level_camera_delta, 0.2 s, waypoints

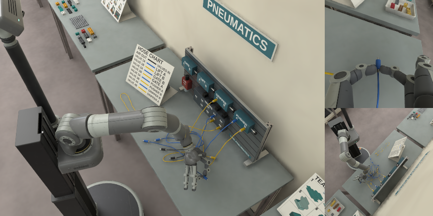R 193 1458 730, 43 69 -59, -72 -13 -68, 6, tips 0 -18 158, 30 110 169, 0 12 160, -30 116 165. Base. Camera 1515, -2 76 64, 100 2 0

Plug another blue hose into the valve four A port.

R500500499500500500494t500508495i500503498m500487493r500495503 B500500500
